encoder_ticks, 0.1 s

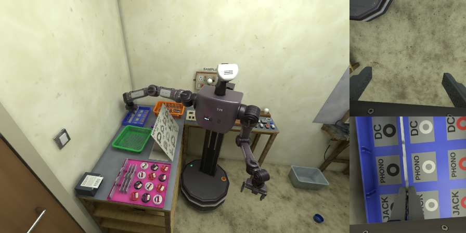R joints 58 93 -117 31 -59 35 21, 23 -839 854, -25 -9 -96, -33 94 0, 2. L joints -17 0 20 119 25 -104 -43, 324 368 780, 0 0 -100, 0 100 0, 110. Torso joints 717. Base. Camera 1045 167 1818, -72 -37 -59, -46 89 0
2703,3109,715,2401,1382,2445,2290,2,1857,2050,2275,3400,2328,860,1559,110,717,0,0,2048

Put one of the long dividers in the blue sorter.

2689,3103,682,2418,1435,2467,2342,0,1857,2050,2275,3400,2328,860,1558,110,717,0,0,2048
